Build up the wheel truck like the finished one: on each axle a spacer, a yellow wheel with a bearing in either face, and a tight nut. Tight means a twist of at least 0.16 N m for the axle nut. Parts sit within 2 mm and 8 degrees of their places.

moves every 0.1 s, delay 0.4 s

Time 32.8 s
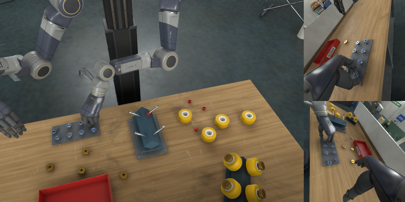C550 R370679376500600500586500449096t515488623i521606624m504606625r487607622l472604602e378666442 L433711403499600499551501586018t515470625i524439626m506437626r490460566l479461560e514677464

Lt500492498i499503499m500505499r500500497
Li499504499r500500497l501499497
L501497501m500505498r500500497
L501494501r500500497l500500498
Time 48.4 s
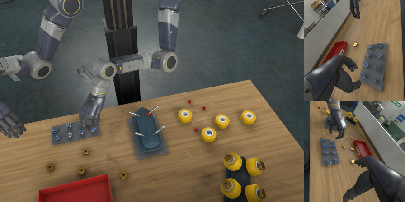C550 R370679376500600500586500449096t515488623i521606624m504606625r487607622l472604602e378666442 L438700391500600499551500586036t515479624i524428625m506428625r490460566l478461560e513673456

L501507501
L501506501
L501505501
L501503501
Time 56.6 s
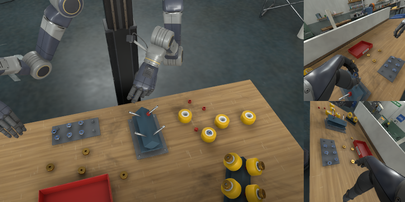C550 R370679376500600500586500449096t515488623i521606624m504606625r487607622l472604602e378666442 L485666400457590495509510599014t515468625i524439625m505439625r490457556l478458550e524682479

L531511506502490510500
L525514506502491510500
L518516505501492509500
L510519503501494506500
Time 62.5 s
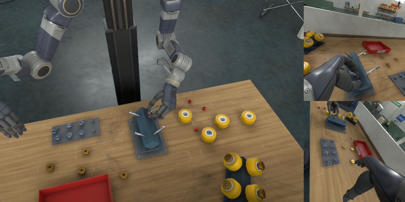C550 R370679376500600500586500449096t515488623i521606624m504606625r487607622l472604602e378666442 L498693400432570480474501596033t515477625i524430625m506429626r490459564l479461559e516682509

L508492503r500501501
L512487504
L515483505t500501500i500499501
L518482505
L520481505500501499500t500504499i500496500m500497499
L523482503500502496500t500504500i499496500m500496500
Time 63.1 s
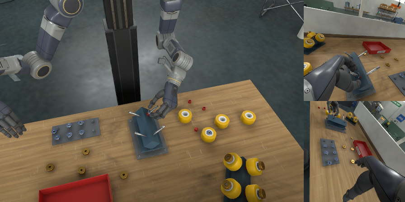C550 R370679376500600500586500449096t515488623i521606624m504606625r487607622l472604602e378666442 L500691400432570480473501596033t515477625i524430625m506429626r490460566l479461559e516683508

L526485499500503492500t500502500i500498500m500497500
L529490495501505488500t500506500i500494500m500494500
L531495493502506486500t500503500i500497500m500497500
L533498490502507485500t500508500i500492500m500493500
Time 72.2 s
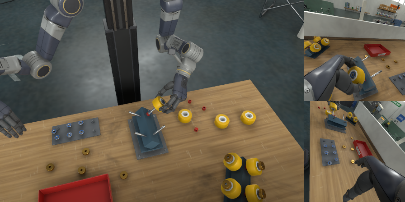C550 R370679376500600500586500449096t515488623i521606624m504606625r487607622l472604602e378666442 L507683402431570481475501597052t516488625i524422625m506420625r490457556l478458551e517683504

L496503500t501470494
L497503500
L498503500
L499502501
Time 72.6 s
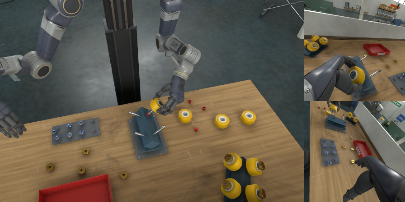C550 R370679376500600500586500449096t515488623i521606624m504606625r487607622l472604602e378666442 L505685401431570481475501597052t516488625i524422625m506420625r490457556l478458551e517683505

hold
hold
hold
hold
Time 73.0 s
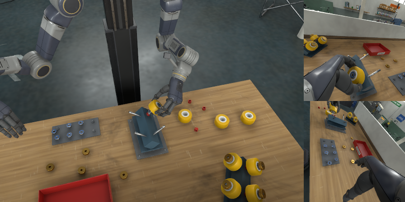C550 R370679376500600500586500449096t515488623i521606624m504606625r487607622l472604602e378666442 L503687401431570481475501597052t515488624i524422625m506420625r490457556l478458551e517683506

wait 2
L500500501
L499500501
L499500501
L499500501
L499501501
L499502501
hold
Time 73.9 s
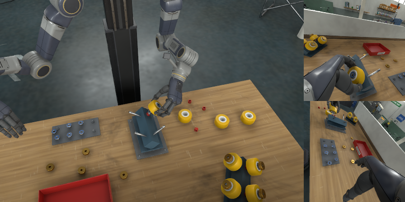C550 R370679376500600500586500449096t515488623i521606624m504606625r487607622l472604602e378666442 L503687401431570481475501597052t515488624i524422625m506420625r490457556l478458551e517683506

L499501501
L499501501
L500501501
hold
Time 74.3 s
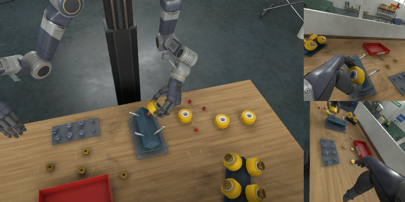C550 R370679376500600500586500449096t515488623i521606624m504606625r487607622l472604602e378666442 L502688401431570481475501597052t515488624i524422625m506420625r490457556l478458551e517683506

hold
hold
hold
hold
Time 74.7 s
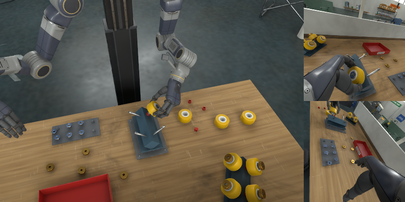C550 R370679376500600500586500449096t515488623i521606624m504606625r487607622l472604602e378666442 L502688401431570481475501597052t515488624i524422625m506420625r490457556l478458551e516683507

L499500501
L498501501500500499500
L498502501
L499501500500500499500
L499501500
L499501500
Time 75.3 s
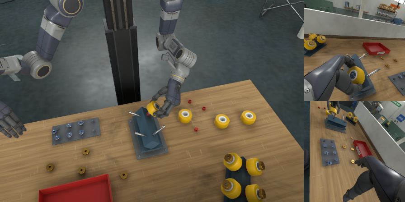C550 R370679376500600500586500449096t515488623i521606624m504606625r487607622l472604602e378666442 L502688401431570481474501597052t515488624i524422625m506420625r490457556l478458551e516683507

L499501501
L499501501
L499501500
L499502500
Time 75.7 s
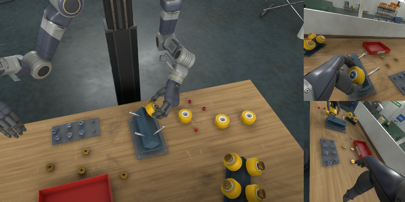C550 R370679376500600500586500449096t515488623i521606624m504606625r487607622l472604602e378666442 L501689400432571482475501597052t515488624i524422625m506420625r490457556l478458551e517683507

Lt504470494i498517497m501513497
L500500501
hold
hold
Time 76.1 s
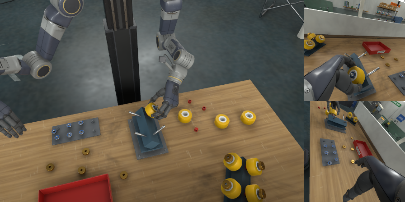C550 R370679376500600500586500449096t515488623i521606624m504606625r487607622l472604602e378666442 L500690400432571482475501597052t515488624i524422625m506420625r490457556l478458551e517683507

hold
Lt501484498i499508499m500507499
L500500501t500501500i500501500m500501500
Lt500502500i500499500m500499500
Lt500502500i500497500m500497500
L500500501t500502500i500496500m500496500
L501500501t500506500i500491500m500492500r500501502l500501501
Lt500509500i500489500m500491500r500502504l501502505
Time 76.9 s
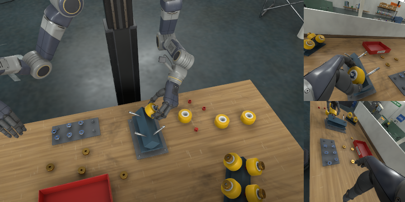C550 R370679376500600500586500449096t515488623i521606624m504606625r487607622l472604602e378666442 L500690400432571481474501597055t515490624i524421625m507420625r490457556l478458551e517683507

Lt500506500r500501503l500501503
Lr500501506l501502504
Lm499499500l501502503
Lr500501505l501502503
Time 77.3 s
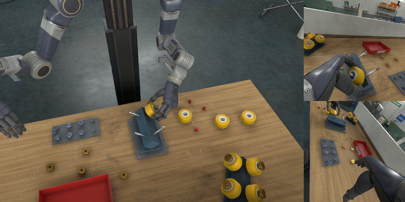C550 R370679376500600500586500449096t515488623i521606624m504606625r487607622l472604602e378666442 L500691400432571482475501597069t515496625i524413625m507412625r490458558l478459553e517683507

Ll500500502
Lr500500502
Ll500500501
Ll500500501
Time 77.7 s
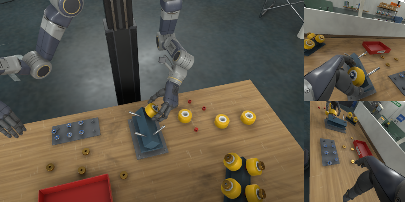C550 R370679376500600500586500449096t515488623i521606624m504606625r487607622l472604602e378666442 L500691400432571482475501597075t515499624i524408625m506409625r490460564l479462558e517683507

L503497502i500499500m500499500l500500501
L506494502
L510491503t500501500i500498500m500498500
L513488505
L515486506500499499500t500502500i500498500m500498500
L516486504501497498500t500502500m500498500
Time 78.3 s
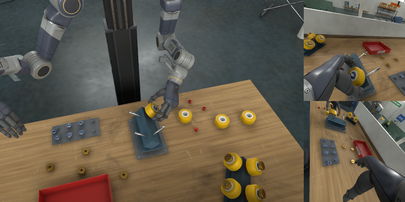C550 R370679376500600500586500449096t515488623i521606624m504606625r487607622l472604602e378666442 L501689400432571481474501597076t515499624i524408625m506408625r490460566l479461559e517683506

L516489502503495497500t500502500i500498500m500498500
L517492501505492495500
L518495500506490493500t500502500i500498500m500498500
L518498499507489492500
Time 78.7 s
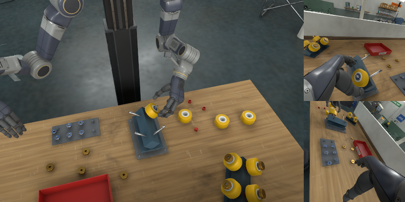C550 R370679376500600500586500449096t515488623i521606624m504606625r487607622l472604602e378666442 L506685402433572481473501596079t515500624i524406625m506406625r490460566l479461559e517683505

L519500498508488492500i500498500m500498500
L518501497508488491500i500499500
L518502496507488491500t500501500i500499500
L518503496507488491500m500499500
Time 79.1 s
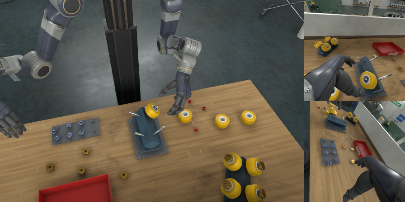C550 R370679376500600500586500449096t515488623i521606624m504606625r487607622l472604602e378666442 L515682401444580478458496591084t515503624i524404625m506404625r490460566l479461559e519684500

L518504496508488491500t500502500i500499500m500499500
L518505496508488491500m500499500
L518506496507488491500i500499500m500498500
L518507495507488491500
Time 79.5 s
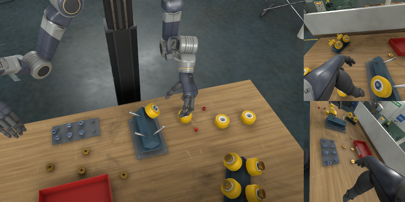C550 R370679376500600500586500449096t515488623i521606624m504606625r487607622l472604602e378666442 L523683399458588479443492582086t515504624i524402625m506403625r490460566l479461559e521684495

L518509495508488492500t500501500i500499500m500498500
L516511495508488492500
L515512496507488491500t500502500i500498500m500499500
L515512496507488491500m500499500
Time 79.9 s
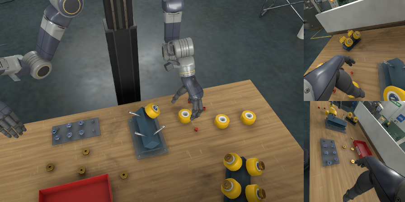C550 R370679376500600500586500449096t515488623i521606624m504606625r487607622l472604602e378666442 L531686397474595483428492569089t515505624i524401625m506401625r490460566l479461559e523683487

L513512496506490492500
L512513497505491493500
L511514497504493495500
L509514498503495497500
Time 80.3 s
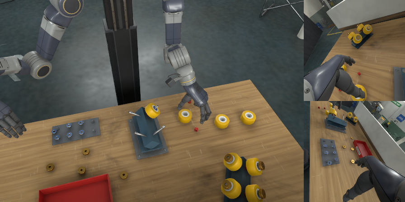C550 R370679376500600500586500449096t515488623i521606624m504606625r487607622l472604602e378666442 L540692395491599493414496551093t514508624i524399625m506400625r490460566l479461559e525682479

L507513499502497498500
L504510500
L502507501
hold
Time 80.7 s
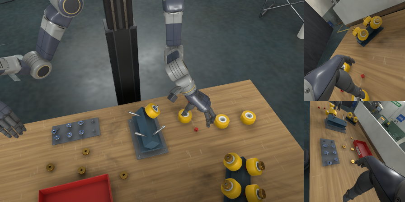C550 R370679376500600500586500449096t515488623i521606624m504606625r487607622l472604602e378666442 L545698393499600499409500541094t514508624i524399625m506399625r490460566l479461559e525681476

hold
hold
Li499500500m500501500
Lt500501500i497499500m499516498
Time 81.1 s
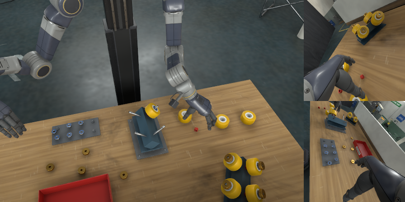C550 R370679376500600500586500449096t515488623i521606624m504606625r487607622l472604602e378666442 L546701393500600500408500540094t514508624i524399625m506399625r490460566l479461559e525681476

Lt500503499i494497499m498541485
Lt501504499i493496499m499553461
Li494497499m501539455
Lm502517466
hold
Lm500501494
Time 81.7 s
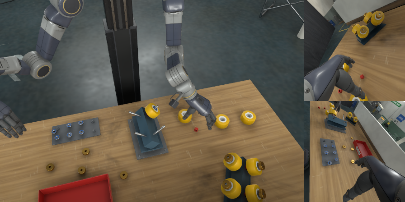C550 R370679376500600500586500449096t515488623i521606624m504606625r487607622l472604602e378666442 L546701393500600500409500540086t514509624i521397625m505417622r490460566l479461559e525681476

Lm500500498
L501501501t500493501i500508501
L501503501t500497501i500504501
L501504501t500488503i500512503m500500498r500500499l500500499
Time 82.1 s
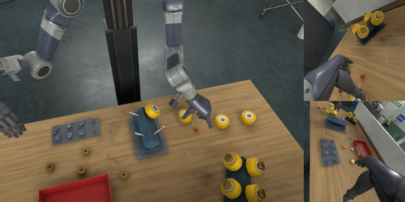C550 R370679376500600500586500449096t515488623i521606624m504606625r487607622l472604602e378666442 L546701393500600500409500540071t515512623i515395624m506456577r490460566l479461559e525681476

L501504501t500492500i500502499m500500499r499500500l500500501
L501505501t500489499i500505499
L501506501i500502498m500500501r500500501l500500501
L501507501t500494494
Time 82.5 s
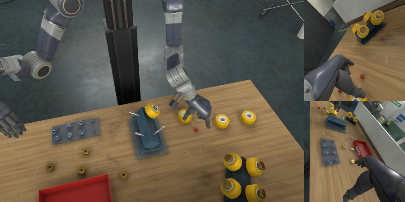C550 R370679376500600500586500449096t515488623i521606624m504606625r487607622l472604602e378666442 L546702393500600500409500540063t515508624i515404627m506456575r490460566l479461559e525681477

L501508501t500490487i499505490
L502509501t500489484i500510484
L502509501t501491487i501510483
L502509502t501489493i501509489
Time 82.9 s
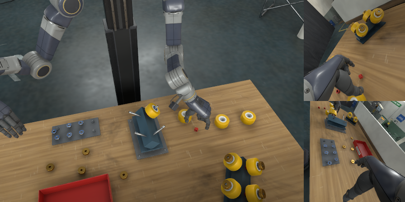C550 R370679376500600500586500449096t515488623i521606624m504606625r487607622l472604602e378666442 L546706393500600500409500540046t516495623i515411626m506456574r490460566l479461560e525682478

L502508501t501490497i501510496
L502506501t500495499i501507499
Li501505500
Li500503500
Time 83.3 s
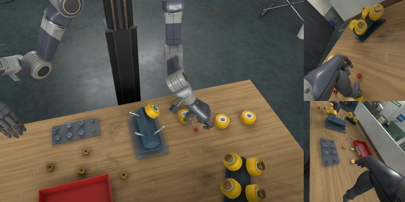C550 R370679376500600500586500449096t515488623i521606624m504606625r487607622l472604602e378666442 L546709393500600500409500540029t516483608i516422609m506456574r490460566l479461560e525682479

hold
Lt501497500
Lt500497499i500503499m500500499r500500499l500500499
Lt500498500i500501500m499500500r499500500l501500500
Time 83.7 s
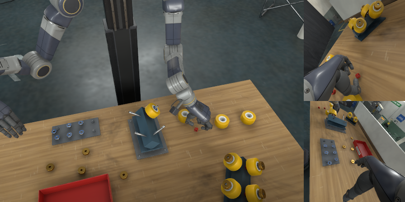C550 R370679376500600500586500449096t515488623i521606624m504606625r487607622l472604602e378666442 L547711393500600500409500540018t517476606i517431607m506456574r490460566l479461560e525682480

Lt500496499i501505499m500500499r500500499l500500499
Lt501500501i500499501m500500501r500500501l501500500
hold
Lt500501501m500500501
L501502501
L500504502
L500506502
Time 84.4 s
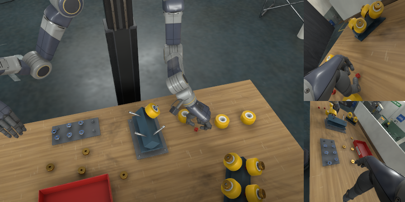C550 R370679376500600500586500449096t515488623i521606624m504606625r487607622l472604602e378666442 L547711393500600500409500540012t517473606i518434607m506457574r490460566l479461559e525682480

L500507502
L500507501
L501508501
L501508501
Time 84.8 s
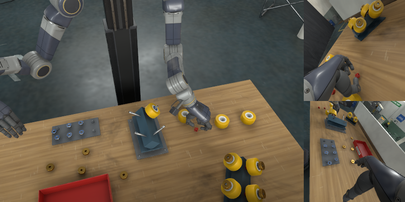C550 R370679376500600500586500449096t515488623i521606624m504606625r487607622l472604602e378666442 L547713393500600500409500540014t517473607i517433608m506456574r490460567l479461559e524682480

L501507501
L501505501
hold
hold
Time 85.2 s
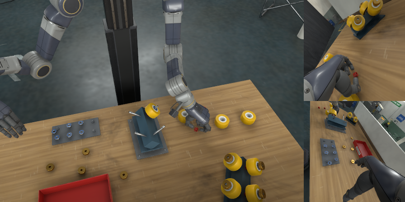C550 R370679376500600500586500449096t515488623i521606624m504606625r487607622l472604602e378666442 L547716393500600500409500540014t517473607i517433608m506456574r490460567l479461559e524682481

hold
hold
hold
hold
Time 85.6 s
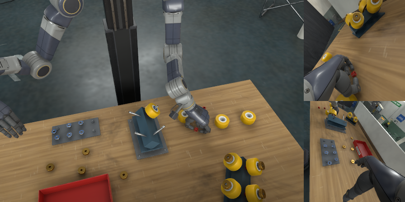C550 R370679376500600500586500449096t515488623i521606624m504606625r487607622l472604602e378666442 L547718393500600500408500540014t517473607i517433608m506456574r490460567l479461559e524682482

hold
L500500501
Lt500496500i500504500
Lt500495500i500505500
Li500505500
Li501505500
Li501505500
Lt501499500i501505500
Lt500502499i500501499r500500499
Lt500499498i500502498m500500498r500500498l500500499
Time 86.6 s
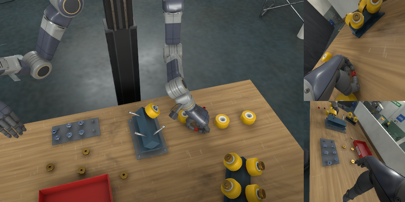C550 R370679376500600500586500449096t515488623i521606624m504606625r487607622l472604602e378666442 L547718393500600500409500540006t517468607i518438608m506457574r490460567l479461559e524682482

Lt500497498i500503498m500500497r500500497l500500497
Lt500496499m500500497r500500497
Lm500500497r500500497l500500497
Lt501497499i501504499m500500497r500500497l500500497
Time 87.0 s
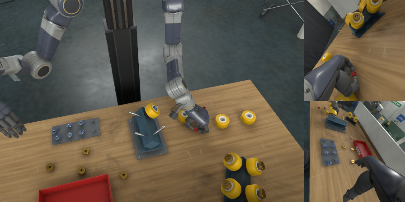C550 R370679376500600500586500449096t515488623i521606624m504606625r487607622l472604602e378666442 L547718393500600500409500540006t517470607i518440608m506457574r490460566l479461559e524682482

Lm500500497r500500497
L500499501m500500497r500500497l500499498
L500496501
L501492501t499497498m500500497r500499498l500499499
